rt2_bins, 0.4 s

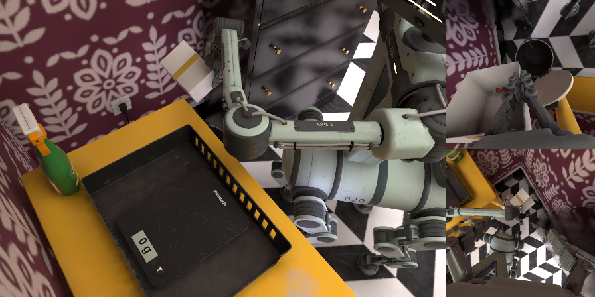R 480 -125 1165, 33 8 -94, 2 -100 -7, 116. L 546 -110 700, 17 -21 -96, -79 56 -26, 2. Camera 426 675 1466, 6 -57 -82, -99 -16 4

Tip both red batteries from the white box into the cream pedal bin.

0 128 128 128 128 128 128 0 147 150 69 172 134 68 255
